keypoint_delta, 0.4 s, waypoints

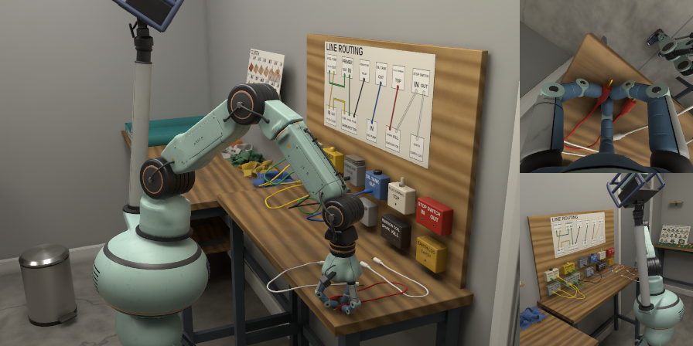R 180 713 1177, 0 100 0, -45 0 89, 12, tips 0 -15 132, 10 7 131, -11 8 131. Base. Camera 714, -1 29 96, 100 2 0

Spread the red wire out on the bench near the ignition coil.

R513452508494499511505499491t500506496i499496498m503493496
